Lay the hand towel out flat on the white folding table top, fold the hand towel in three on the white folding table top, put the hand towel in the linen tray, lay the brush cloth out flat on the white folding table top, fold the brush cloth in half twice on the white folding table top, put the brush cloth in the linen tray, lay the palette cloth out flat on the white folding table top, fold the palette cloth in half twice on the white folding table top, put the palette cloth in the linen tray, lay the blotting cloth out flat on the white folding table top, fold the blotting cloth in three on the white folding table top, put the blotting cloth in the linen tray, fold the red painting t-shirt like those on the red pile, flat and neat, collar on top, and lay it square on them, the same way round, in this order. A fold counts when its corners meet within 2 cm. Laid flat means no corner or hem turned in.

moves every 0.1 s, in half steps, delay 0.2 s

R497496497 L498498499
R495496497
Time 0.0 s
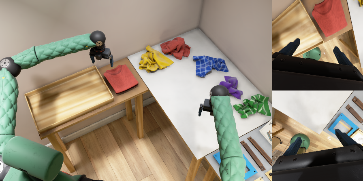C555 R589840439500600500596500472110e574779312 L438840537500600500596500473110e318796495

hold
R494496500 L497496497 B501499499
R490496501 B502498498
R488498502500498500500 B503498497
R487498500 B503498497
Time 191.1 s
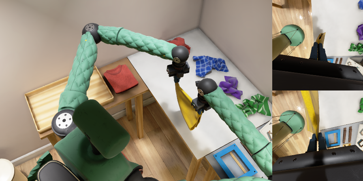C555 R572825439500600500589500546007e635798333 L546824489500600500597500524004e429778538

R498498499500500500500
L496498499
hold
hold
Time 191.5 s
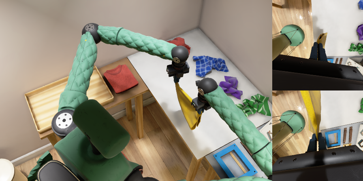C555 R572825439500600500589500546007e635798333 L545824489500600500597500524004e429778538

hold
hold
hold
hold
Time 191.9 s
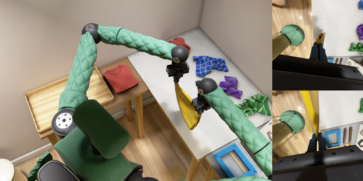C555 R572825439500600500589500546007e635798333 L545824489500600500597500524004e429778538

hold
hold
hold
hold
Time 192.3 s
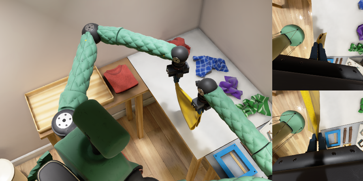C555 R572825439500600500589500546007e635798333 L545824489500600500597500524004e429778538

hold
hold
hold
hold
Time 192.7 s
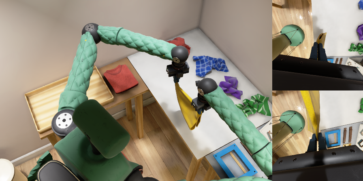C555 R572825439500600500589500546007e635798333 L545824489500600500597500524004e429778538

hold
hold
hold
hold
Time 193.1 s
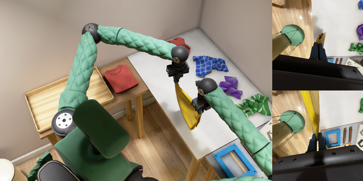C555 R572825439500600500589500546007e635798333 L545824489500600500597500524004e429778538

hold
hold
hold
hold
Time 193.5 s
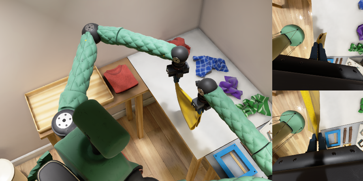C555 R572825439500600500589500546007e635798333 L545824489500600500597500524004e429778538

hold
R507532502 L505532503
R519566507 L515566508
R522584510 L520586511
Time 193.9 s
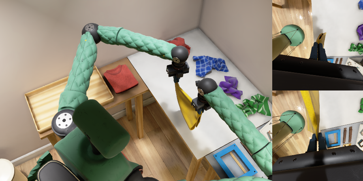C555 R572825439500600500589500546007e635798333 L545824489500600500597500524004e429778538

R519584513e499540496 L522584512e523544499
R514582512 L518580511
R514580511 L516576510
R515572508 L517572507
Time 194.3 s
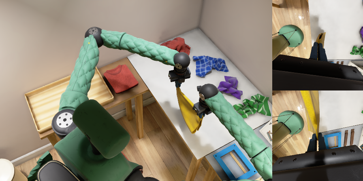C555 R576841441499600500589500546007e635805331 L549841491500600500597500524004e432786538

R519572509 L521572508
R524568511 L526568511
R525560513e495522506 L527562513e534532494
R527556515 L525558515
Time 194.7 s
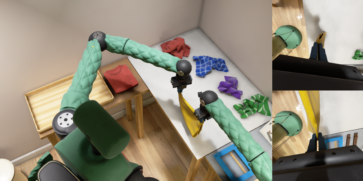C555 R581858443500600500589500546007e634814330 L554857493500600500597500523004e436794538

R527554515 L525552515
R527554513 L525552515
R525548513 L525552515
R527548515 L527550515
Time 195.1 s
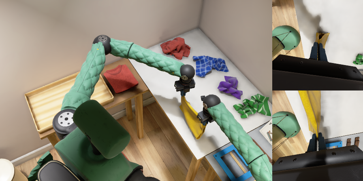C555 R587871447500600500589501546007e633818329 L560870496500600500597500524004e441800536

R530548518 L527548515
R530546518 L530544516
R531544520 L530542516
R531540520 L529540519
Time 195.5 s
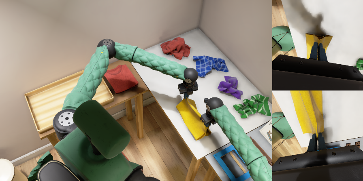C555 R593882450500600500589500546007e632823329 L566882500500600500597500524004e446806535

R530538518 L529540520
R528536517 L530538518
R530538516 L530538518
R532538517 L530540518
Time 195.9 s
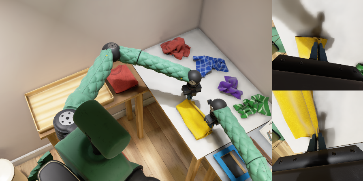C555 R601892454499600500589501546007e631827331 L574891504500600500597500524004e452811532

R530536516e494514523 L528536517
R517522509 L516522510
R503506503
hold
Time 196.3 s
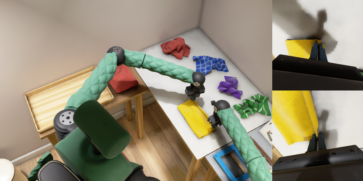C555 R608901458499600500589501546007e631830334 L580900508500600500597500524004e459816530

hold
L498498501
hold
L500500500
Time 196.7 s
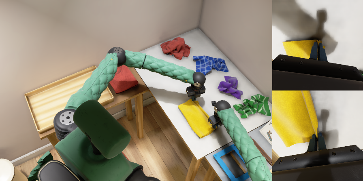C555 R608902458500600500589500546007e630830334 L581901508501600500597499524004e459817529

R496496501 L500498500
hold
hold
hold
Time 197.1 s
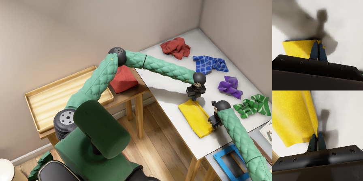C555 R608902458500600500589500546007e630830334 L582901508500600500597500524004e460817529

R488470495 L489474497
R480444489 L481448491
R475430487 L476432489
R475430487 L475432487
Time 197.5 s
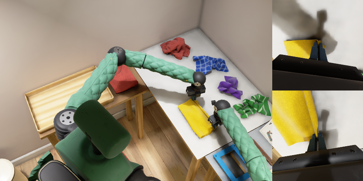C555 R607898458500600500589500546007e631829334 L581898508500600500597499524004e459816530

R478428490 L478430490e495468506
R478424490e505472509 L480424489
R481418491 L481416491
R481408493 L480408489
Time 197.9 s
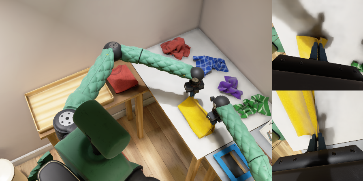C555 R603884455500600500589500546007e632824332 L576884505501600500597499524004e454808532

R479404494 L480404489
R481400491e504462513 L480396489
R483398493 L483396491
R484396494 L483396493
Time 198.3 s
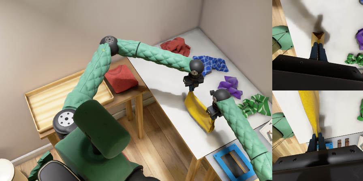C555 R599865453500600500589500546007e633817331 L573865503501600500597499524004e450799534

R483398493 L483400493
R483396491 L484396494
R481400491e501458518 L483400493
R479398494 L483400491
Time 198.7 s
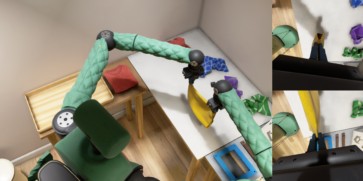C555 R596844452500600500589500546007e634808332 L570843501501600500597499524004e447789535

R479396494 L483398493
R479400494 L483398493e502456493
R481400493e497458524 L483398493
R486402494 L485402492
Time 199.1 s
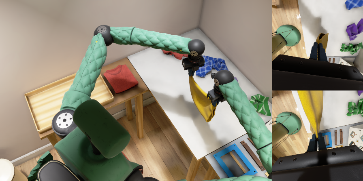C555 R592823450500600500589500546007e635798334 L567822500501600500597499524004e445779535

R492436494 L488440495
R495476497 L493478498
hold
hold
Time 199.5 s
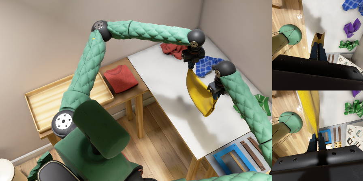C555 R590807449500600500589500546007e634789337 L564807499501600500597499524004e444770533

hold
hold
R545468526 L545466524
R588444549 L588442549
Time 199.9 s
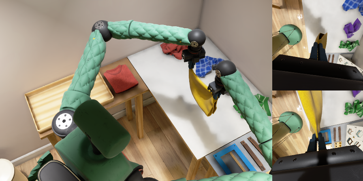C555 R591807449500600500589500546007e634789337 L565807499500600500597500524004e444770533

R570458537 L572456537
R517500509e498500509 L517500509
R436584469 L434584468e455544524
R369662439 L366662436
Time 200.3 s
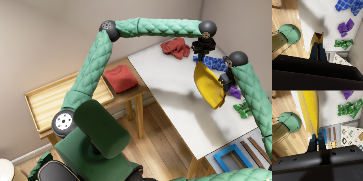C555 R604801456499600500589501546007e634787341 L578800506500600500597500524004e454766529

R378650443 L373648440
R437576471 L434578468
R531458514 L529460514
R607358549 L606362554e596438465
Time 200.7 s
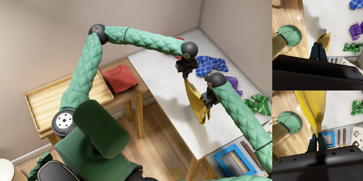C555 R583827446501600500589499546007e635797335 L557825496502600501597498523004e438778536

R627322560 L627326562
R579378535 L580380537
R502478499e498492509 L502480501
R415592461 L416596465
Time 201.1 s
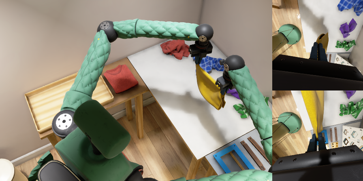C555 R603802456499600500589501546007e634789339 L577801505500600499597501524004e451768531

R361666433 L365670438e405592545
R387642442 L388644446
R447564470 L448566472
R513484502 L515484500
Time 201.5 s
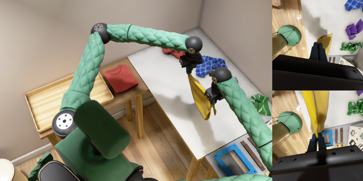C555 R585823447500600500589500546007e635794336 L559823497501600501597499524004e441775535

R550438520 L549438517
R546438520 L544438516
R517466509 L517466507
hold
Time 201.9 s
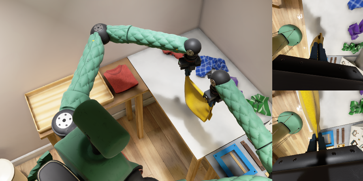C555 R589819448500600500589500546007e635796334 L563819498500600500597500524004e441777535

hold
hold
hold
hold
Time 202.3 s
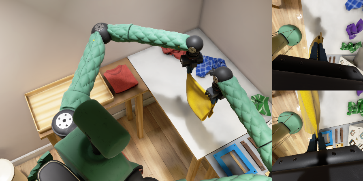C555 R589817449500600500589500546007e635794335 L563817499501600500597499524004e442775535

hold
hold
hold
hold
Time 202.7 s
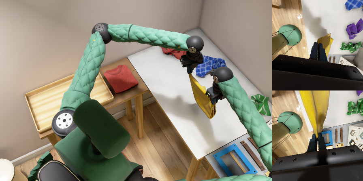C555 R590817449500600500589500546007e635794335 L564817499500600500597500524004e443775534

L496496499
hold
hold
hold
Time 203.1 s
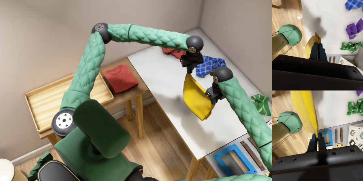C555 R590817449500600500589500546007e635794335 L564817499500600500597500524004e443775534

hold
hold
hold
hold
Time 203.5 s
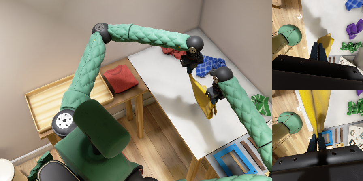C555 R590817449500600500589500546007e635794335 L564817499500600500597500524004e443775534

hold
L498496499
hold
hold
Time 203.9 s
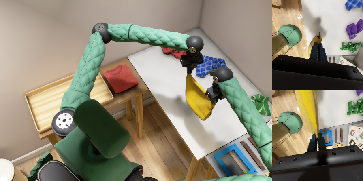C555 R590817449500600500589500546007e635794335 L564817498500600500597500524004e443775534

hold
hold
hold
hold
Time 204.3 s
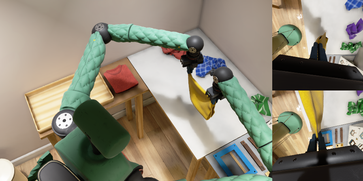C555 R590817449500600500589500546007e635794335 L564817498500600500597500524004e443775534

hold
hold
hold
hold
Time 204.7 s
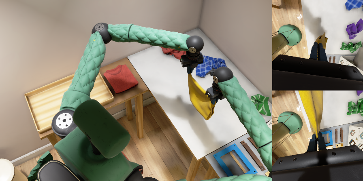C555 R590817449500600500589500546007e635794335 L564817498500600500597500524004e443775534

hold
hold
hold
hold
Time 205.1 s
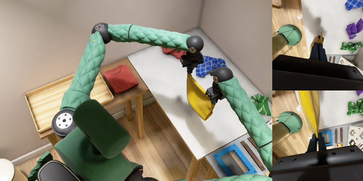C555 R590817449500600500589500546007e635794335 L564817498500600500597500524004e443775534

hold
hold
hold
hold
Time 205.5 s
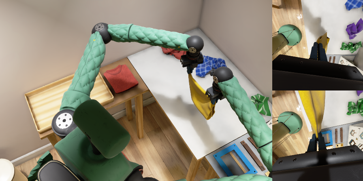C555 R590817449500600500589500546007e635794335 L564817498500600500597500524004e443775534

hold
hold
hold
hold
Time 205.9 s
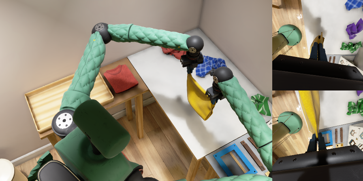C555 R590817449500600500589500546007e635794335 L564817498500600500597500524004e443775534

hold
hold
hold
hold
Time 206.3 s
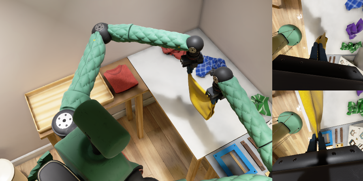C555 R590817449500600500589500546007e635794335 L564817498500600500597500524004e443775534

hold
hold
hold
hold
